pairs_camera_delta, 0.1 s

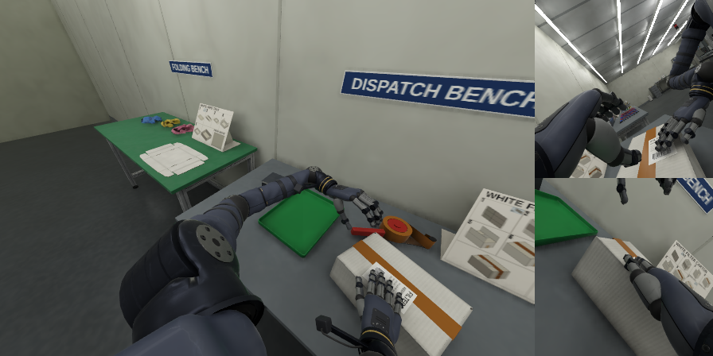R 267 364 490, 21 59 78, 55 -73 40, 30, tips 55 104 74, 27 145 95, 5 153 103, -17 144 99, -40 123 85. L 272 134 522, 39 90 -20, -38 35 86, 73, tips 15 -3 124, 21 -90 125, 4 -91 125, -12 -91 122, -28 -92 108. Base. Head 58 35. Camera 1422, 0 -81 -58

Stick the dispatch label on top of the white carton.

R: position x=+6 y=-22 z=-28 rotation rx=-0.9 ry=-0.6 rz=+0.5 grip=-2 thumb thumb_x=+1 thumb_y=+0 thumb_z=+0 index index_x=+0 index_y=-2 index_z=+2 middle middle_x=+1 middle_y=-1 middle_z=+1 ring ring_x=-1 ring_y=+0 ring_z=-1 little little_x=+0 little_y=+0 little_z=+0 | L: position x=+0 y=+0 z=+0 grip=-1 thumb thumb_x=+0 thumb_y=+0 thumb_z=+0 index index_x=+0 index_y=+0 index_z=+0 middle middle_x=+0 middle_y=+0 middle_z=+0 ring ring_x=+0 ring_y=+0 ring_z=+0 little little_x=+0 little_y=-1 little_z=+0 | base forward=+0 left=+0 turn_left=+0.0
